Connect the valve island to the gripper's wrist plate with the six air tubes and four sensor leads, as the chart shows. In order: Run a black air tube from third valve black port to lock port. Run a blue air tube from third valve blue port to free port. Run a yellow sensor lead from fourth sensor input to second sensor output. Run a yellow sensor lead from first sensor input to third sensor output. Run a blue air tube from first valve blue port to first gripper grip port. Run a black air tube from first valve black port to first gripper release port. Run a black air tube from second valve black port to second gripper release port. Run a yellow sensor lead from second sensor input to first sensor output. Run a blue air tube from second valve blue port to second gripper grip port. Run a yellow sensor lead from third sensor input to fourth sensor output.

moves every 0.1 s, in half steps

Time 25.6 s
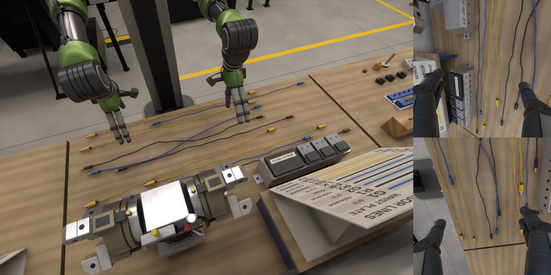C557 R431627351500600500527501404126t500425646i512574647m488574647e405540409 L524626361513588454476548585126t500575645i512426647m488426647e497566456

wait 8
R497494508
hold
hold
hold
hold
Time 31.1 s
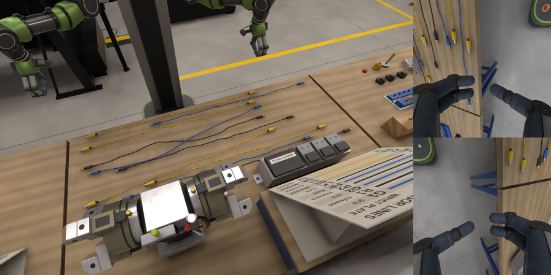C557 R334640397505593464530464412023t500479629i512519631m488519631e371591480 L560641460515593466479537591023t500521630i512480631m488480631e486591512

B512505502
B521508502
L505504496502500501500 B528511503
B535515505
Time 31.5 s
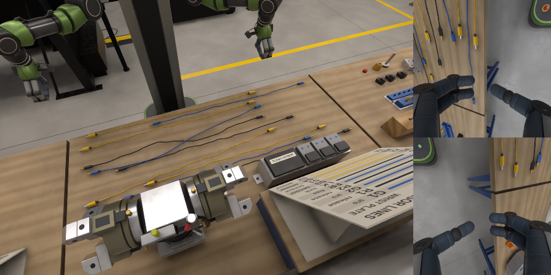C557 R341640388506593464530464412023t500479629i512519631m488519631e376591473 L567640453515593466478536591023t500521630i512480631m488480631e491591506

B542518506
B548520507
L503500499 B553521507
B556523507
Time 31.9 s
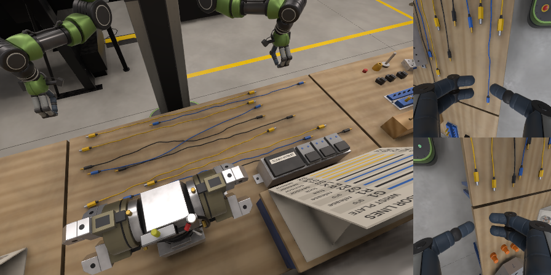C557 R359640368506593464532464412023t500479629i512519631m488519631e391591455 L583641437516593467476536590023t500521630i512480631m488480631e505591490

B558524508
B559524508
B559524508
B558524508
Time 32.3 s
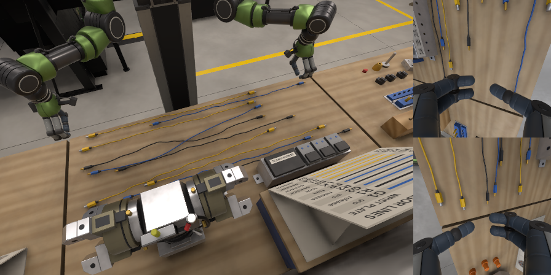C557 R380641344507593464534464413023t500479629i512519631m488519631e409591432 L602641419517593468474536590023t500521630i512480631m488480631e523591471

B555523508
B551521507
B547519506
B541517505
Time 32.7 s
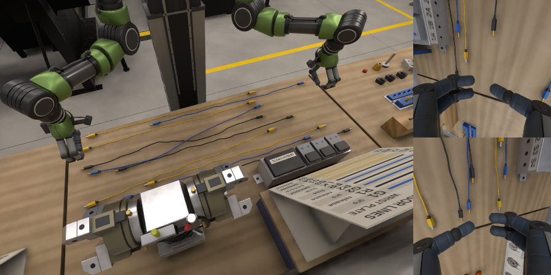C557 R398640325508593464536464414023t500479629i512519631m488519631e426591413 L619641405517593468472536589023t500521630i512480631m488480631e539591454

B534514505
B526511504
B519508503
B511504501
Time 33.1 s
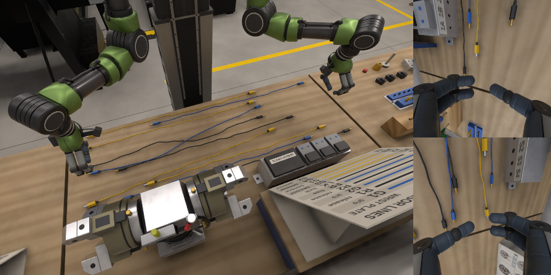C557 R407640316508593464537464414023t500479629i512519631m488519631e436591403 L627641398517593468471536589023t500521630i512480631m488480631e548591445

hold
hold
hold
hold
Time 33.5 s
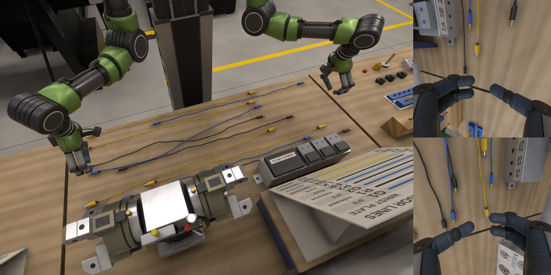C557 R406640316508593464537464414023t500479629i512519631m488519631e436591402 L627640398518593468472536589023t500521630i512480631m488480631e548591444

hold
hold
hold
hold
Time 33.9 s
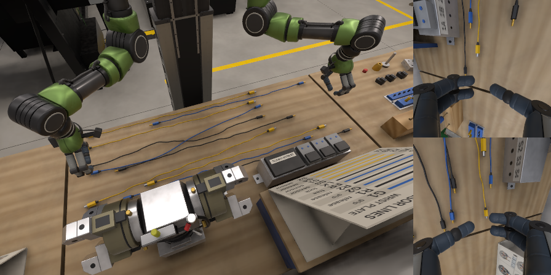C557 R407641316508593464537464414023t500479629i512519631m488519631e436591402 L627641397518593468472536589023t500521630i512480631m488480631e549591444

hold
E499501
E484509
E460522
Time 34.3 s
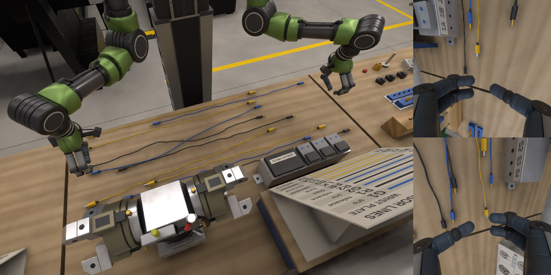C557 R407640316508593464537464414023t500479629i512519631m488519631e436591402 L627641398518593468472536589023t500521630i512480631m488480631e548591444

E438535
E434537
E451528
hold
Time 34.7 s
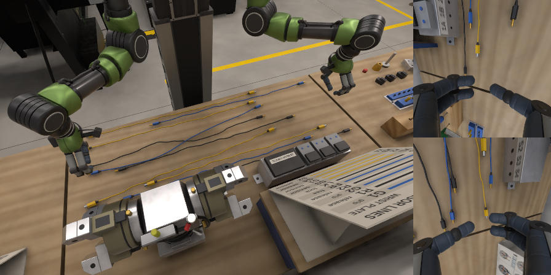C557 R407640316508593464537464414023t500479629i512519631m488519631e436591402 L627641398518593468472536589023t500521630i512480631m488480631e548591444

hold
hold
hold
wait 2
R510500502502492501500 L503500497i500501500m500501500
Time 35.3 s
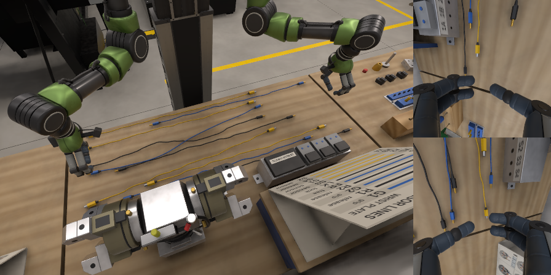C557 R407640316508593464537464414023t500479629i512519631m488519631e436591402 L627641398518593468472536589023t500521630i512480631m488480631e548591444

R522500504503484503500 L507500492
R538504506505472504500 L512504485
R553506507507462505500 L518508479502500501500
R570512507512450509500 L523514472503500503500
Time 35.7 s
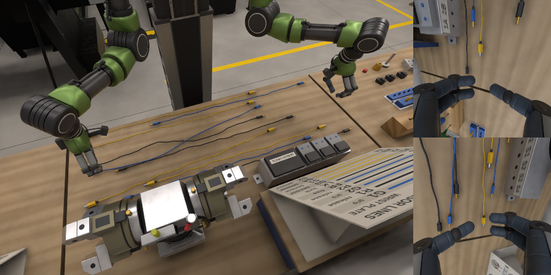C557 R414641317512595470553468421023t500479629i512519631m488519631e437591403 L629642395517593469471535589023t500521630i512481631m488481631e551590442

R582516509515442510500 L527518467505500504500
R588520509515438512500 L530522466506500507500
R591522508512436513500 L530524466506500507500
R591524508510436514500 L530526466506498507500
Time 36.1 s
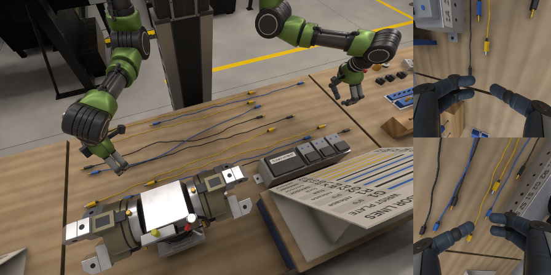C557 R430645318513598483581480445023t500479629i512519631m488519631e438591404 L635646388514595472470531590023t500521630i512481631m488481631e559589437

R590528510510436514500 L528526466505498504500
R590530510507436515500 L528528464505500504500
R590532510507436515500 L528532464505500504500
R590534510505436517500 L528536464505500504500
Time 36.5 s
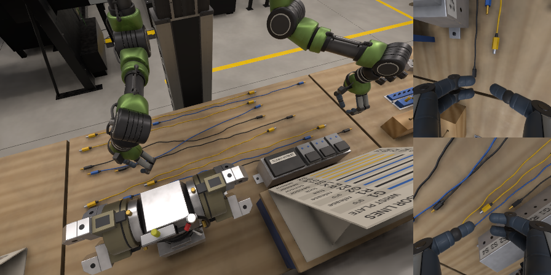C557 R446651320508599492597491479023t500479629i512519631m488519631e439591405 L640652382511596475469527591023t500521630i512481631m488481631e568586430

R590538510503436516500 L530540466505500504500
R592544511498436516500 L530544466505500504500
R590548510498436516500 L527546467504500506500
R575546511497446514500 L521544472
